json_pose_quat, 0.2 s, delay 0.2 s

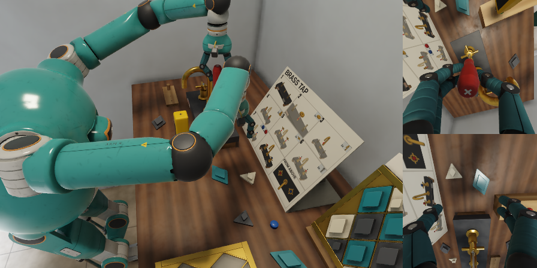R 557 -78 151, 0 0 -100, -100 -1 0, 104, tips 0 -61 146, 12 60 147, -12 60 147. L 550 90 277, 1 0 -100, -91 40 -1, 17, tips 0 17 145, 12 -18 146, -12 -15 145. Base. Camera 342 -656 692, 15 74 -65, 98 -21 -2
{"right": {"position": [0.557, -0.078, 0.151], "rotation": [0.000, -0.711, 0.704, 0.000], "gripper": 0.104, "thumb": [0.000, -0.061, 0.146], "index": [0.012, 0.060, 0.147], "middle": [-0.012, 0.060, 0.147]}, "left": {"position": [0.550, 0.090, 0.277], "rotation": [0.003, -0.546, 0.838, -0.004], "gripper": 0.017, "thumb": [0.000, 0.017, 0.145], "index": [0.012, -0.018, 0.146], "middle": [-0.012, -0.015, 0.145]}, "base": [0.000, 0.000, 0.000]}

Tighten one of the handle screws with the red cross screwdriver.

{"right": {"index": [0.012, 0.060, 0.146], "middle": [-0.012, 0.060, 0.146]}, "left": {"position": [0.550, 0.090, 0.273], "rotation": [0.002, -0.482, 0.876, 0.000], "gripper": 0.002, "thumb": [0.000, -0.008, 0.133], "index": [0.012, 0.006, 0.135], "middle": [-0.012, 0.001, 0.139]}, "base": [0.000, 0.000, 0.001]}
